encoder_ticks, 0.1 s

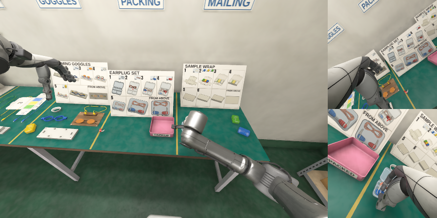R joints 33 28 -52 118 17 -101 70, 554 -92 31, -14 0 -99, 99 -7 -14, 0, tips 18 38 123, 19 61 124, 7 48 72, -11 45 63. L joints 26 75 8 131 73 -99 44, 525 425 355, 0 0 -100, -100 0 0, 104, tips 9 10 133, 25 -112 135, 6 -113 135, -11 -113 131. Torso joints 673. Base. Head 3 43. Camera 138 7 626, 73 4 -68, 6 -100 0
2421,2366,1459,3395,2239,901,2839,0,18,38,123,19,61,124,7,48,72,-11,45,63,2344,2897,2140,3539,2882,927,2551,104,9,10,133,25,-112,135,6,-113,135,-11,-113,131,673,0,0,2048,2087,2537

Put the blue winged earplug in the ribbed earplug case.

2416,2362,1452,3380,2232,912,2840,0,18,42,121,20,57,122,7,47,72,-11,45,63,2344,2897,2140,3539,2882,927,2551,104,9,10,133,25,-112,135,6,-113,135,-11,-113,131,673,0,0,2048,2087,2537
